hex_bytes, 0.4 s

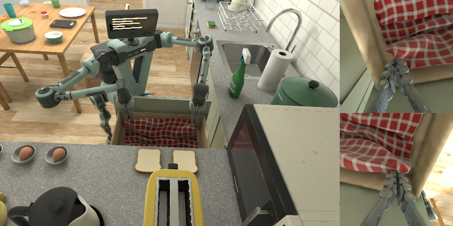R -178 881 842, 7 99 14, -100 7 1, 2. L 196 884 834, 1 100 4, -100 1 0, 2. Camera 1686, 4 70 71, 100 -6 0

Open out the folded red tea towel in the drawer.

7FF7CC38E9999247E5F548028003AB7F6A727FEFFF
